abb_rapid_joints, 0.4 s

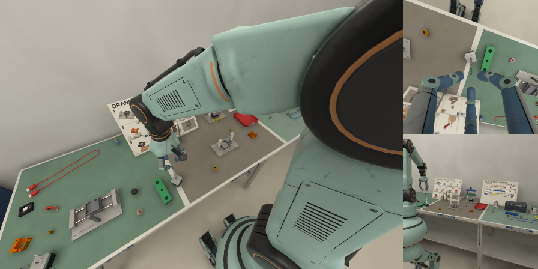R joints -22 -2 117 -4 56 -53, 334 135 205, 0 0 -100, 22 98 0, 30, tips 0 -24 146, 20 12 147, -20 12 147. Torso joints 255. Base. Head -31 48. Camera 41 169 652, 57 -34 -74, -52 -86 0
MoveAbsJ [-22.3,-1.9,117.4,-4.1,56.1,-53.2], vmax, fine, tool0;
g_MoveTo 30.4;
Set_thumb [0.0,-23.6,146.4];
Set_index [20.0,11.5,146.7];
Set_middle [-19.7,11.8,146.6];
Set_torso [255.0];
Set_base [0.0,0.0,0.0];
Set_head [-31.0,48.0];

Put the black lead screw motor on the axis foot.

MoveAbsJ [-22.3,-2.0,117.7,-4.0,55.6,-37.9], vmax, fine, tool0;
g_MoveTo 30.7;
Set_index [19.9,11.4,146.7];
Set_middle [-19.8,11.9,146.6];
Set_base [-0.1,0.1,0.0];
